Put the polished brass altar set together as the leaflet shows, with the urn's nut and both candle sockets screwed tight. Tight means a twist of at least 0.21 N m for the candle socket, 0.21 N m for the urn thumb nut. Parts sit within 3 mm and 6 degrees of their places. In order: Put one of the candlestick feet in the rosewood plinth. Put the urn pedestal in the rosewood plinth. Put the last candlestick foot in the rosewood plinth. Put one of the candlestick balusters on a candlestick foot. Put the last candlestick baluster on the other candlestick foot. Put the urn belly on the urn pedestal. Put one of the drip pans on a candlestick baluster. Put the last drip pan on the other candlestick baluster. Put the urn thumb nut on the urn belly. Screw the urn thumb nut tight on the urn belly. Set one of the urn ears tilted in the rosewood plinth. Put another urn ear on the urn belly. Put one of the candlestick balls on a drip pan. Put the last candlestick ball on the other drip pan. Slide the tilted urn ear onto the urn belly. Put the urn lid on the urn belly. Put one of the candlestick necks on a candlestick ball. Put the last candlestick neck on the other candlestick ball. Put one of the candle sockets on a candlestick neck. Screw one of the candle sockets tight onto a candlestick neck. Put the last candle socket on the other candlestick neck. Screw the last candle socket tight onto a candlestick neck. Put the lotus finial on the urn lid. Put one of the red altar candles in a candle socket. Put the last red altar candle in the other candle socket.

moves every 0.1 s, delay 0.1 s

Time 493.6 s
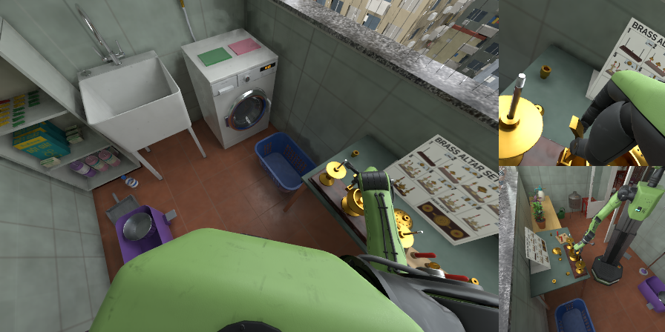C561 R613663322499599512587495550001t515537623i516561625m507545563r489543555e584622229

R500499500500501501500
R500500501500501501500
R500500500500502501500
hold
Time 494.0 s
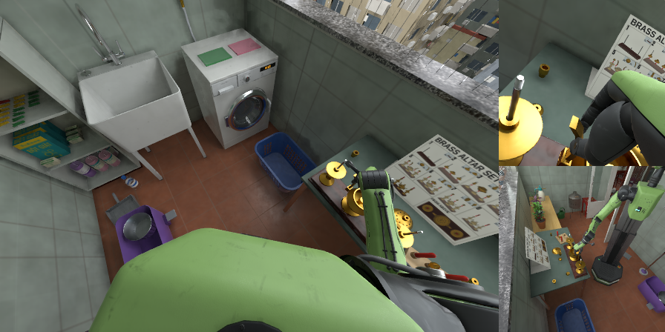C561 R614663322498599511588496548001t515537623i516561625m507545563r489543555e584622230

hold
R500500500499499500500
R499501500499498499500
R499503500
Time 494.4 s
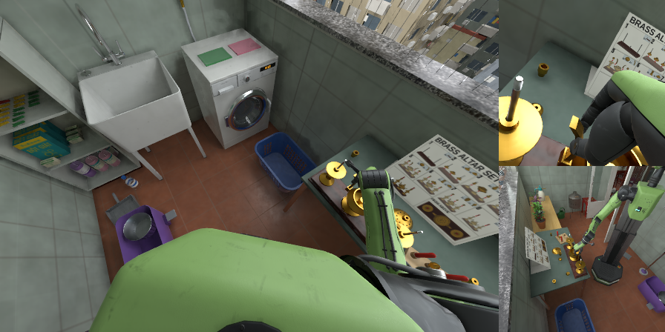C561 R614663322498599511588497547001t515537623i516561625m507545563r489543555e584622231

R500504500500499500500
R500504500
R500504500
hold
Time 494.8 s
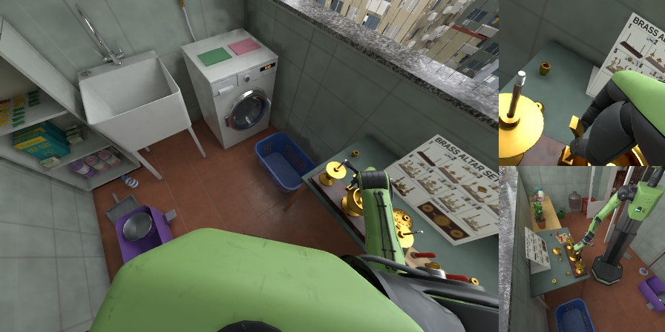C561 R614665322498599510587497549001t515537623i516561625m507545563r489543555e583623230

hold
R500500500
R500498500
R500497500
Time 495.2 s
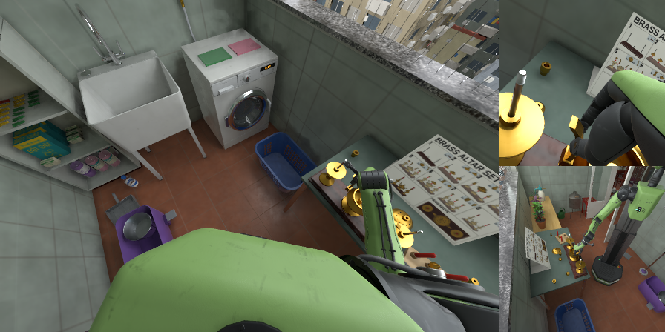C561 R614665322498599511587497549001t515537624i516561625m507545563r489543555e583623231

R500498500501499499500
R500500499
R500502499501500500500
R501503500
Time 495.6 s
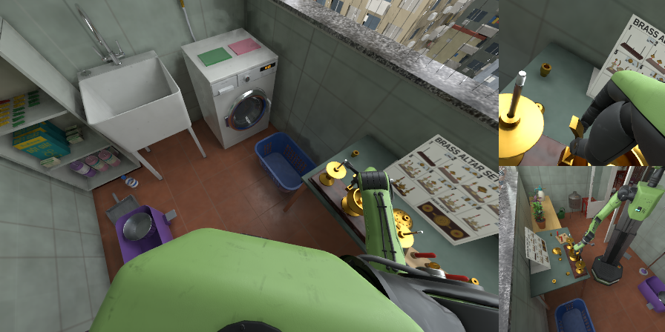C561 R614664322498599511587496549001t515537624i516561625m507545563r489543555e584622230

R500504500
R500503500
Rt507535481
hold
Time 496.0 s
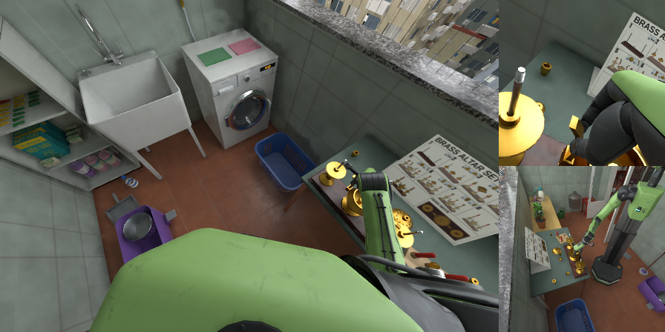C561 R614666322498599512587496549001t515537624i516561625m507545563r489543555e583623229

hold
hold
R499502500500499500500
R499504500
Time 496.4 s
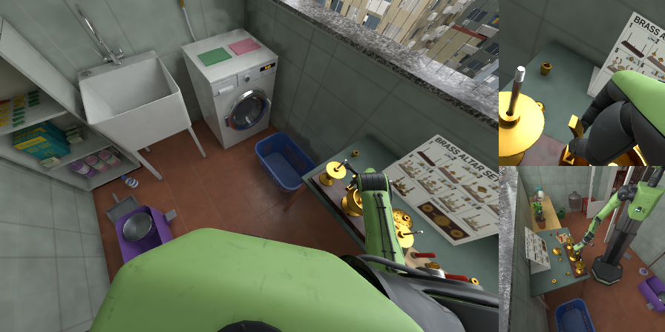C561 R614666322498599512587496549001t516536624i516561625m507545563r489543555e583623229

R500505500
R500506500
R500505500
R500504500500500500500
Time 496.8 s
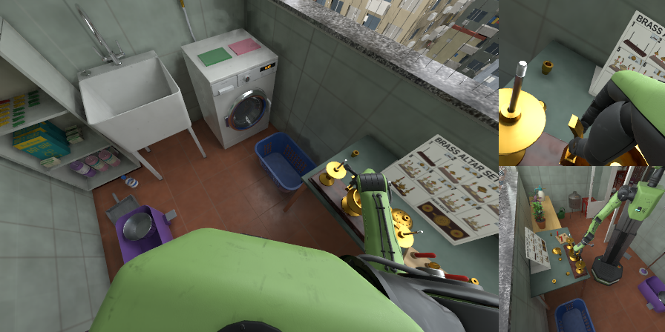C561 R614668322497599512587496550001t516536624i516561625m507545563r489543555e583623229

hold
hold
hold
Rt502519493i504476490
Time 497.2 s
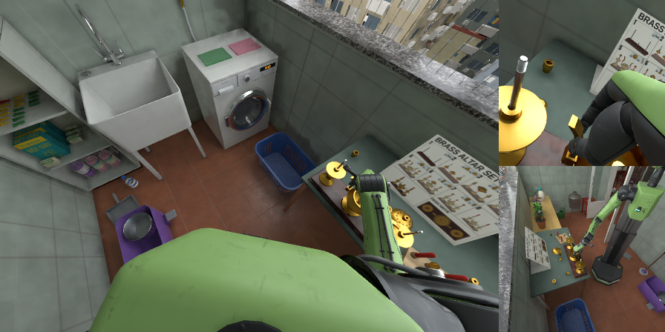C561 R614669322497599512586497550001t516536624i516561625m507545563r489543555e583623229

Rt501500500i500499500
Rt500499500i499502500
Rt499498500i497503500
R500501501500500500500t500497499i499504499
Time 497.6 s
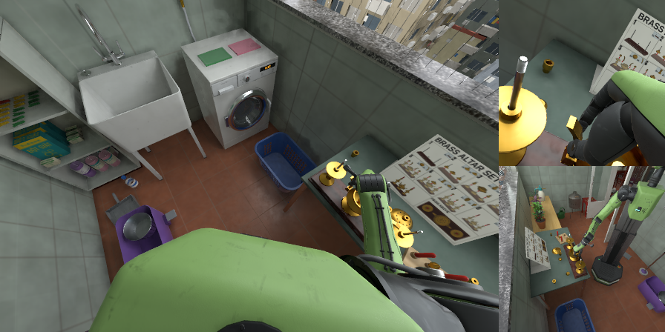C561 R614669322497599512586497550005t517534624i516563625m507545563r489543555e583623229

Rt499490500i499507500m500499503r500499503
R499500500i499508500m500499507r500499505
Ri499504501m500498507
Rm499499507r501499505
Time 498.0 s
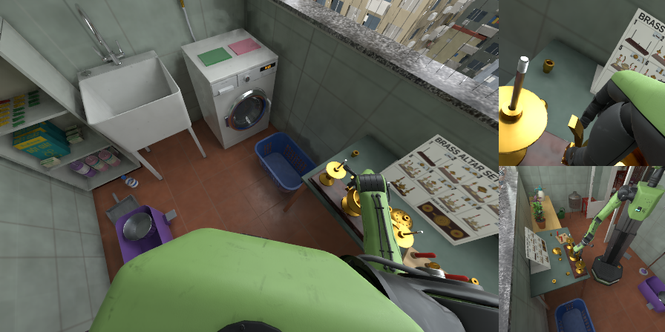C561 R614669322497599512586497550016t516525624i515570625m507544567r489542559e583623230

Rm499500505r501499505
R501494500500501500500i500499500m500500502
R502484499500502499500m500501502r500499503
R500478492502502498500r500499502
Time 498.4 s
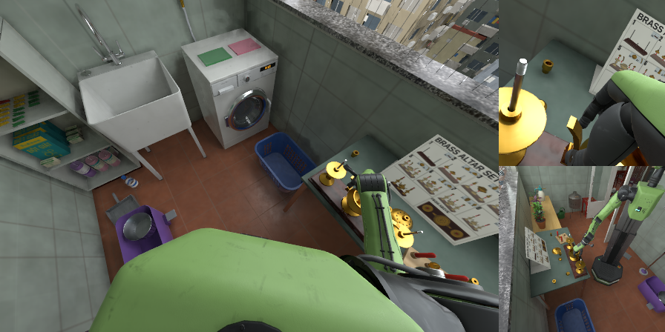C561 R614667322497599512587496549018t515524624i515570626m506543573r490541564e583623229

R496478480506500497500
R490484467507495496500
R484493458504490497500t500501500
R480501454501487498500
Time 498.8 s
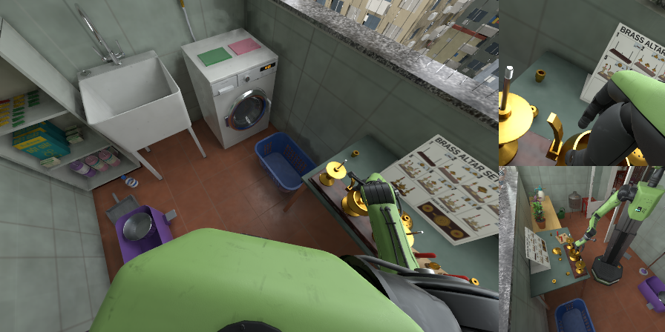C561 R612659312501598519585489552018t515524624i515570626m506544574r490540566e589618218

R479505454500485499500
R478507455498484501500
R478508456496484502500
R480508461494486503500
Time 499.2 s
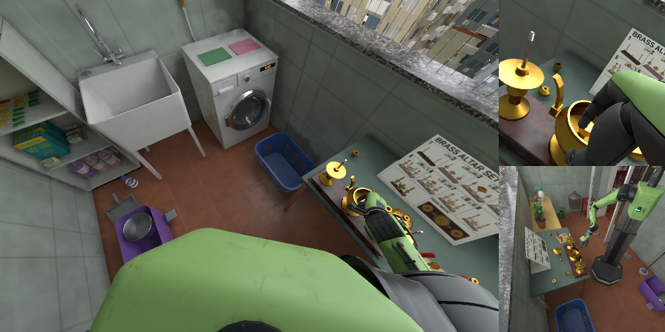C561 R603661293498598517571489569017t515525624i515570626m506544574r490540566e598602197

R484508468495488503500
R489506478496492502500
R495503489498496501500
hold
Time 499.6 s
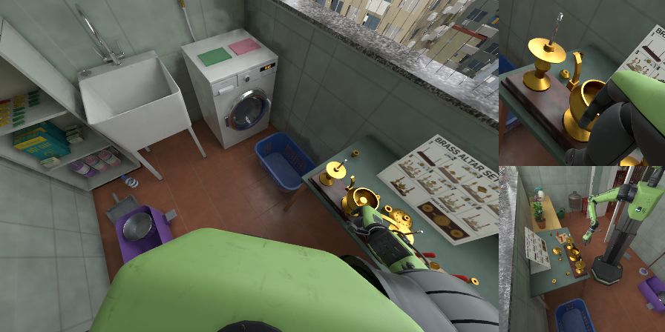C561 R597664282493599510561496579017t515525624i515570626m506544574r490540566e605589191

hold
hold
Rt500499500i500501500m500500501
Rt499491502i501510502m499501511
Rt499478502i501522501m498513534
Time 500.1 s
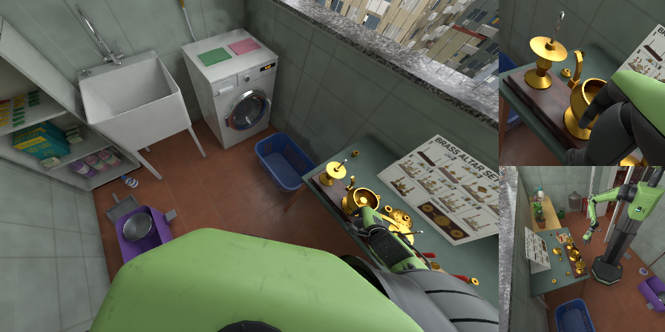C561 R597664281493599510560497580017t515525624i515570626m506544574r490540566e605588191

Rt500469500i505530499m499543548
Rt501472497i508526497m499557539
Ri507515497m501545517
Rt500492498m502527503
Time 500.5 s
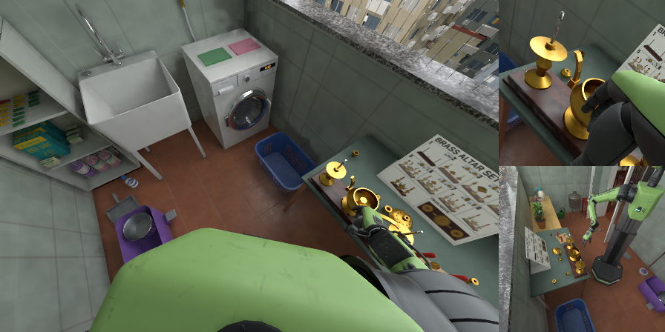C561 R597664281493599510560497580078t515496625i520600626m504579623r490540566e605588191

hold
Rm501506500
hold
B500500497
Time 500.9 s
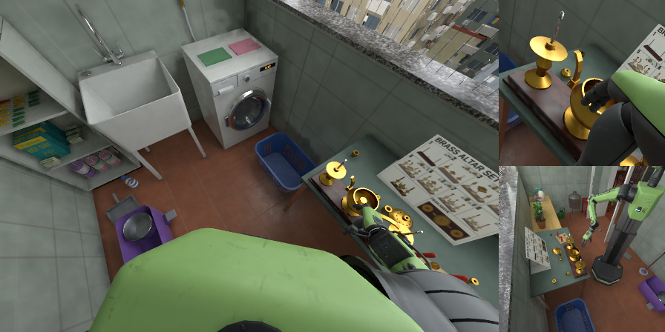C561 R597664281493599510560497580096t515488623i524605624m506605626r490540566e605588191

Rm500501500 B500500490
R500499500500500500500 B500500479
R500499499 B500500467
B500500456
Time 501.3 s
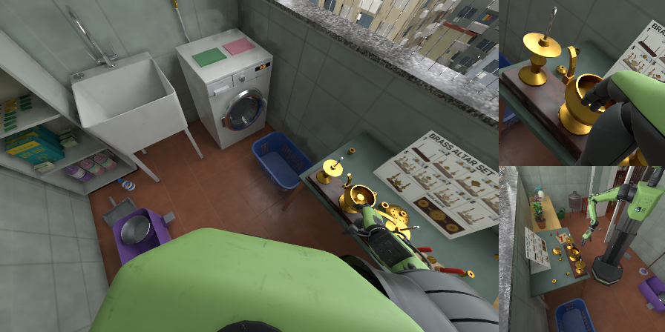C561 R597664281493599510560497580096t515488623i524605624m506606625r490540566e606588192

B500500447
B500500439
B500500431
R500500499 B500500425
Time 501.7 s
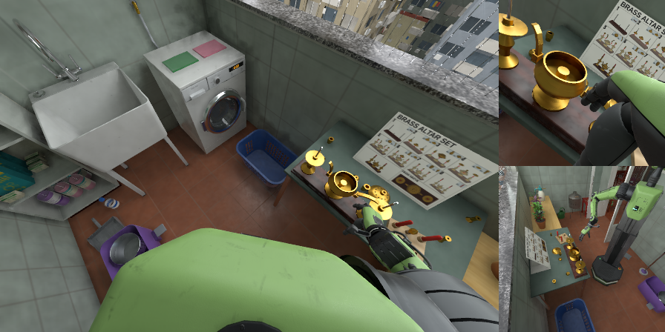C561 R597664281492599510560497580096t515488623i524605624m506607625r490540566e606587194

B500500421
B500500419
R500500500 B500500418
B500500418
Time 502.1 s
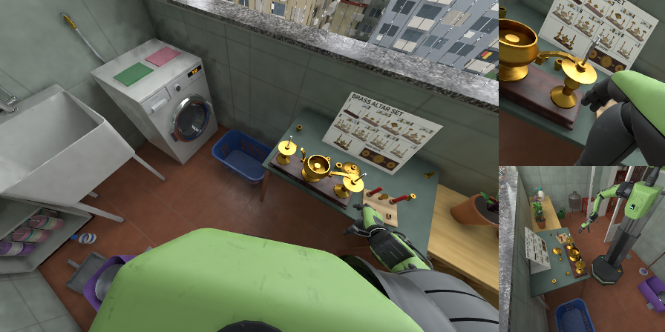C561 R597664281492599510560497580096t515488623i524605624m506607625r490540566e607587194

B500500420
B500500424
B500500429
B500500436
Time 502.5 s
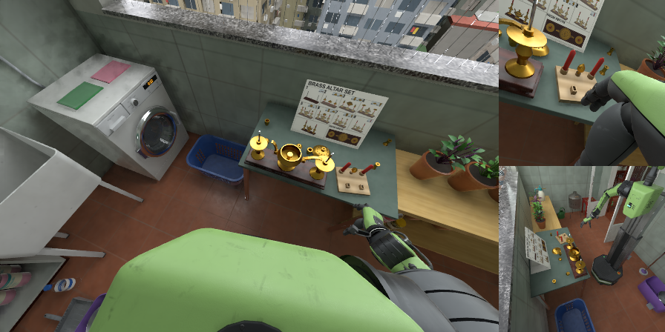C561 R597664281492599510560497580096t515488623i524605624m506607625r490540566e607587194

B500500444
B500500453
B500500464
R499500501 B500500474
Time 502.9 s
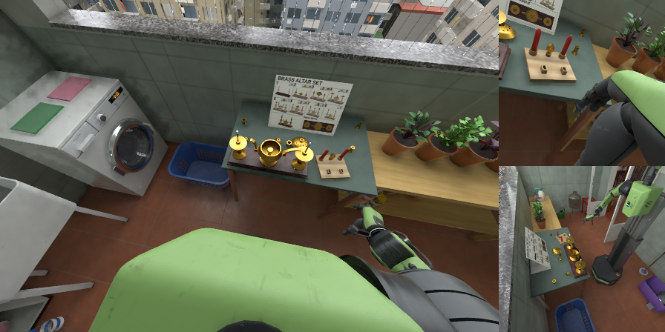C561 R597664281492599510560497580096t515488623i524605624m506607625r490540566e606587193

B500500486
B502500495
B510500500
B521500500
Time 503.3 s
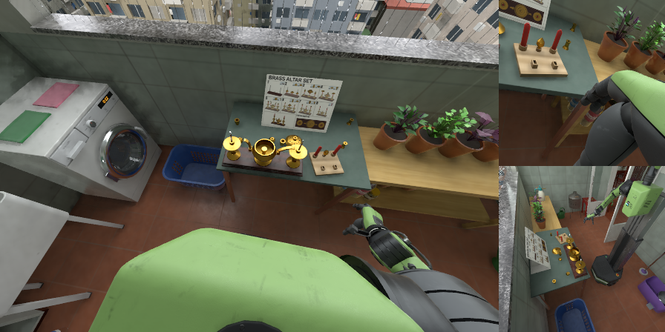C561 R597664282492599510560497580096t515488623i524605624m506607625r490540566e606588191

B534500500
B545500500
B554500500
B560500500
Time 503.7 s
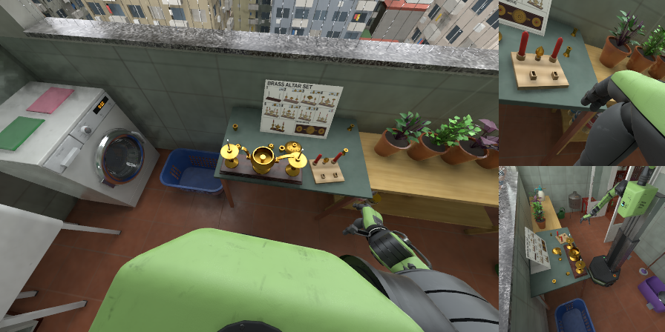C561 R597664282492599510560497580096t515488623i524605624m506607625r490540566e605588189

B565500499
B567500499
B567500499
B565500499
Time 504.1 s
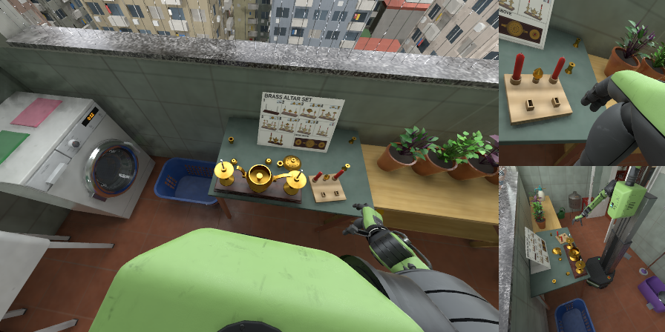C561 R597664281492599510560497580096t515488623i524605624m506607625r490540566e605588188

B560500499
B552500500
B543500500
B533500500
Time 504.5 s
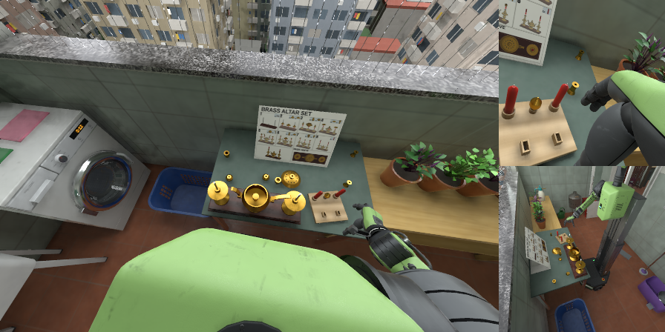C562 R597664281492599509560497580096t515488623i524605624m506607625r490540566e605587188

B521500499
B509500500
B501500504
B499500510
